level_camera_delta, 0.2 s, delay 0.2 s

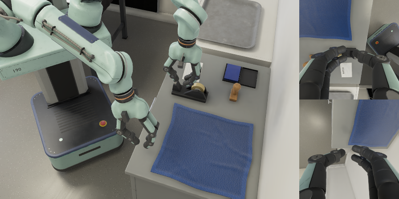R -22 809 486, 26 93 -26, 93 -31 -18, 17, tips 0 -22 175, 15 17 176, -15 17 176. L 125 799 751, 0 100 0, -97 0 24, 17, tips 0 22 175, 15 -18 176, -15 -18 176. Camera 1094, 0 78 63, 100 0 0

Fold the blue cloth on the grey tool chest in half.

R528527474496512494508t500498502i500506502m500506502 L489534487500508499509t500503502i500494502m500494502
